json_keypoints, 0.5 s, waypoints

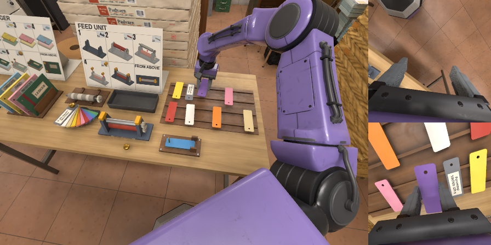R 581 -377 75, 1 0 -100, 68 73 0, 39. L 371 415 253, 0 0 -100, 0 100 0, 94. Base. Head -27 56. Camera 113 -33 617, 50 -25 -83, -45 -89 0
{"right": {"points": [579.9, -376.7, 195.0, 560.6, -398.5, 74.9, 600.7, -355.1, 75.1]}, "left": {"points": [371.2, 415.4, 373.5, 371.2, 472.5, 253.5, 371.2, 358.5, 253.5]}, "base": [0.0, 0.0, 0.000], "head": [-0.471, 0.979]}

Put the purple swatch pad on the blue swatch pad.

{"right": {"points": [508.4, -290.1, 209.7, 481.3, -295.8, 89.9, 534.2, -284.2, 89.6]}, "left": {"points": [371.1, 416.0, 373.3, 371.2, 473.0, 253.3, 371.1, 359.0, 253.3]}, "base": [0.1, 0.0, 0.000]}
